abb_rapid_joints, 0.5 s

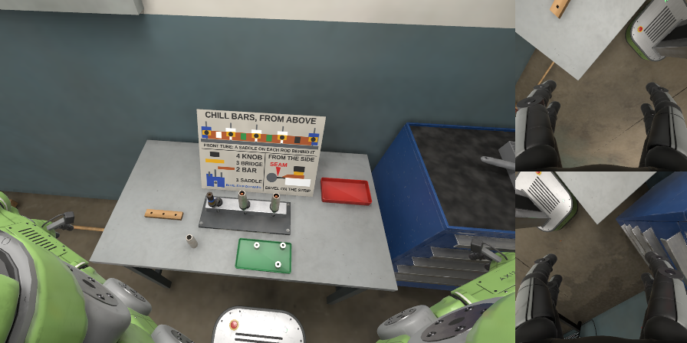R joints 61 -31 82 63 117 151 94, 255 -511 1021, 0 0 -100, 79 -62 0, 126, tips 18 -73 147, 18 72 147, -18 72 147, -18 -72 147. L joints 64 -31 82 63 119 150 95, 241 520 1020, 0 0 -100, -76 -65 0, 126, tips 18 74 147, 18 -74 146, -18 -74 146, -18 74 147. Torso joints 817. Base. Head 5 55. Camera 103 6 1654, 57 5 -82, 9 -100 0
T_ROB_R: MoveAbsJ [60.9,-31.4,82.2,63.0,117.0,151.2,94.4], vmax, fine, tool0;
T_ROB_R: g_MoveTo 126.1;
T_ROB_R: Set_thumb [18.4,-72.8,146.9];
T_ROB_R: Set_index [18.4,72.5,147.1];
T_ROB_R: Set_middle [-18.4,72.5,147.1];
T_ROB_R: Set_ring [-18.4,-72.5,147.1];
T_ROB_L: MoveAbsJ [63.8,-31.5,82.3,62.9,118.7,149.7,95.0], vmax, fine, tool0;
T_ROB_L: g_MoveTo 126.1;
T_ROB_L: Set_thumb [18.3,73.7,146.6];
T_ROB_L: Set_index [18.4,-73.7,146.3];
T_ROB_L: Set_middle [-18.4,-73.7,146.5];
T_ROB_L: Set_ring [-18.4,73.6,146.7];
Set_torso [817.4];
Set_base [0.0,0.0,0.0];
Set_head [4.9,54.9];

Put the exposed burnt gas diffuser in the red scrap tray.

T_ROB_R: MoveAbsJ [53.0,-31.2,81.7,63.8,116.9,151.5,94.1], vmax, fine, tool0;
T_ROB_R: g_MoveTo 114.1;
T_ROB_R: Set_thumb [18.4,-69.8,146.5];
T_ROB_R: Set_index [18.4,69.0,147.0];
T_ROB_R: Set_middle [-18.4,69.0,147.0];
T_ROB_R: Set_ring [-18.4,-69.0,147.0];
T_ROB_L: Set_thumb [18.3,73.5,146.7];
T_ROB_L: Set_index [18.4,-73.0,146.4];
T_ROB_L: Set_middle [-18.4,-73.6,146.6];
T_ROB_L: Set_ring [-18.4,73.1,146.7];
Set_base [0.0,0.1,0.0];
